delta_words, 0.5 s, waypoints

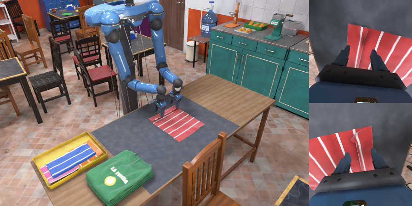R -2 1105 1506, -10 99 11, -65 -15 75, 62. L 128 1106 1612, -10 99 12, 65 16 -75, 62. Base. Camera 1981, -2 56 83, 100 3 0

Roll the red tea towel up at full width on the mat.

R left 14 down 37 away 23 tipnear 7 tipright 6 open 25 L left 22 down 37 away 16 tipnear 6 tipright 6 open 25 B500500500
